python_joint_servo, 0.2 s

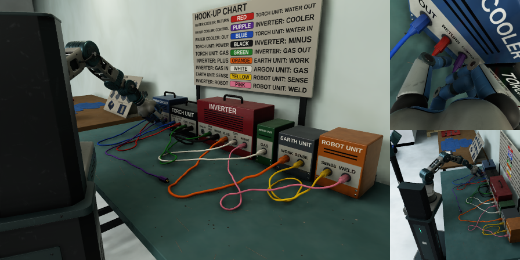R joints -20 54 60 71 22 11 112, 666 -398 58, 26 -62 -74, -92 -38 0, 26, tips 0 -22 157, -12 0 128, 0 22 157, 23 0 97. Torso joints 597. Base. Camera -663 -192 391, 92 -28 -28, -30 -95 -2
arm.servo_j([-0.345, 0.939, 1.047, 1.239, 0.388, 0.193, 1.949])
arm.gripper.move(0.026)
arm.move_thumb(0.000, -0.022, 0.157)
arm.move_index(-0.012, 0.000, 0.128)
arm.move_middle(0.000, 0.022, 0.157)
arm.move_ring(0.023, 0.000, 0.097)
torso.move(0.597)
base.move(0.000, 0.000, 0.000)

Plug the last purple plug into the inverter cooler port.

arm.servo_j([-0.396, 0.978, 0.979, 1.299, 0.409, 0.204, 1.963])
arm.gripper.move(0.025)
arm.move_thumb(0.000, -0.023, 0.157)
arm.move_index(-0.013, 0.000, 0.128)
arm.move_ring(0.024, 0.000, 0.099)
